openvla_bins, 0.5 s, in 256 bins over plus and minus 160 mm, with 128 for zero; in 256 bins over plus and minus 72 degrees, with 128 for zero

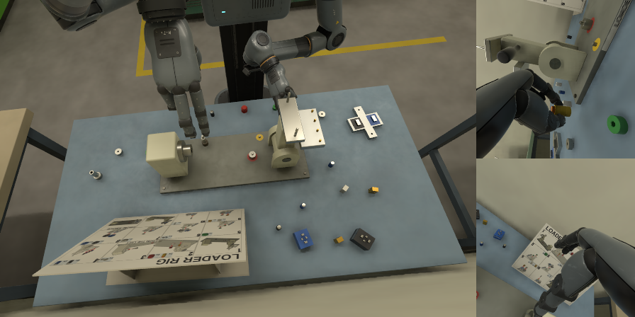R -75 -102 424, 5 39 92, 9 91 -40, 96, tips 17 -13 122, 29 106 123, 6 107 125, -13 40 67. L 182 -186 806, 68 49 55, 3 -77 64, 3, tips 17 -33 123, 25 -59 125, 6 -45 63, -14 -43 56. Base. Camera 752, -5 -39 -92

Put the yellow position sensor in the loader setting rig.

128 128 128 128 128 128 255 128 128 128 128 128 128 128 128 128 128 128 128 57 144 128 129 126 124 0 128 128 128 128 128 128 128 128 128 128 128 128 128 128 128
